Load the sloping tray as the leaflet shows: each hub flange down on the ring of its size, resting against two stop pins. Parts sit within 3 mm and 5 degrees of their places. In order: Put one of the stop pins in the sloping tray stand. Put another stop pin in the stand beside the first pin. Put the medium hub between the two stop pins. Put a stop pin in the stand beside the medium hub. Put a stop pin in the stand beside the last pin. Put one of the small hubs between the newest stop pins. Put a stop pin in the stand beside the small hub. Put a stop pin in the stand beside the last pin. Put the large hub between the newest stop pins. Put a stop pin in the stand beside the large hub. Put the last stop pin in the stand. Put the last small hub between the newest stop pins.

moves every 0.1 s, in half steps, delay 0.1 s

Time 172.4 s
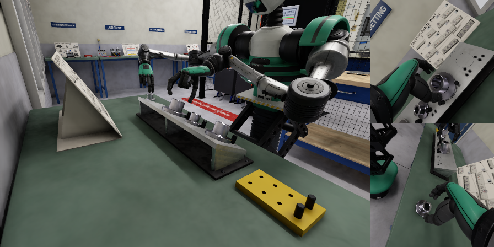C523 R449556521500600500528500404051t515514624i523580625m507580625r490540566l479539560e514521577 L494544432465591476590540520067t515495625i524413625m506413626r490460566l479461559e577531379

L528470474502502499500t500490500i500512500m500512500l500500501
L539480445503502497500t500491500i500512500m500513500
L546488421504504494500t500491500i500513500m500513500
L547494409503504492500t500490500i500506500m500506500e597480442
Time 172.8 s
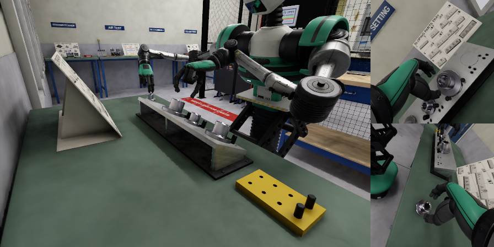C523 R449556522500600500528500404051t515514624i523580625m507580625r490540566l479539560e514521577 L499539427466591477590539520043t515485625i524426626m506427626r490460566l479461560e583530374

L548498402504504489500t500489500i500506500m500505500e608472443
L548500402506506489500t500496499i499504499m500504499r500500499e615468453
L546502401506506489500t501486496i499510498m500509497r500500497l500499498e617466463
L546504401506506489500t500497499i500501499m500501499r499500500l501500500e616460475
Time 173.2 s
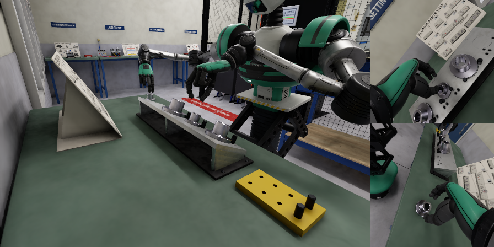C523 R449556521500600500528500404051t515514624i523580625m507580625r490540566l479539560e514521577 L510538405472594482593531517021t515473624i524436625m506437625r490460566l479461560e610523361

L546504401506506489500t500489497i499504499m500503498r500500499l500500499e613454483
L546504401507506490500t499504501i500495501m500496501r500500501l500500501
L546504401505506491500t499504501i500497501r500500501
L546504401504506489500m500496502
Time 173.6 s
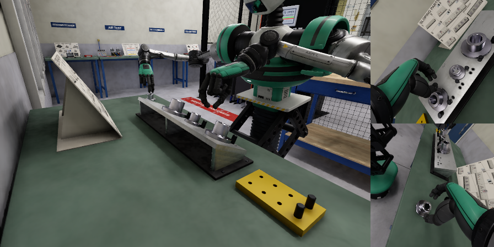C523 R449556521500600500528500404051t515514624i523580625m507580625r490540566l479539560e514522577 L520540385478597487596524514013t515467623i523438625m506438624r490460565l479461559e632514359

L546504401506506489500t500502501
L544504402506506489500
L544504402506506489500
L546506401506506489500
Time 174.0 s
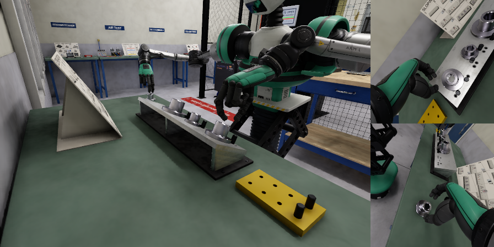C523 R449556521500600500528500404051t515514624i523580625m507580625r490540566l479539560e514521577 L528540367484598491598517511020t515471624i523436625m506436625r490460566l478461560e643507361

L546506401507506490500
L546508401505506491500
L545510404504506489500
L545514404504506489500
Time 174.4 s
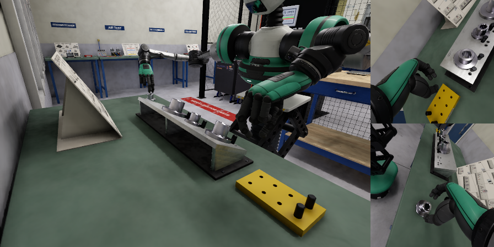C523 R449556521500600500528500404051t515514624i523580625m507580625r490540566l479539560e514521577 L538542347490599495599510507019t515470624i523436625m506435625r490460566l478461560e649503363

L544524406504506489500
L541532410504504489500
L535544426503504492500
L524550446502502495500
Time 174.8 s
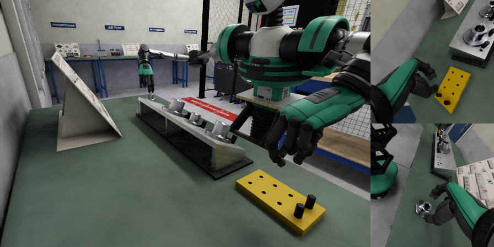C523 R449556521500600500528500404051t515514624i523580625m507580625r490540566l479539560e514521577 L548547326498600500600502503019t515470624i523436625m506435625r490460566l478461560e646506362

L515548469
L506538489
L501522497
hold
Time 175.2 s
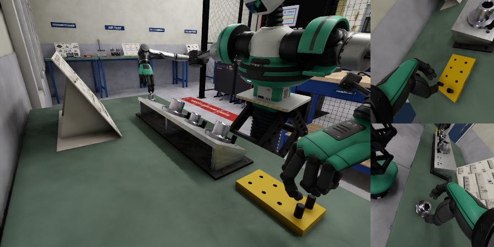C523 R449556521500600500528500404051t515514624i523580625m507580625r490540566l479539560e514521577 L551556320500600500600500502019t515470624i523436625m506435625r490460566l478461560e645507362

hold
L501498502
L503502501
L503520501
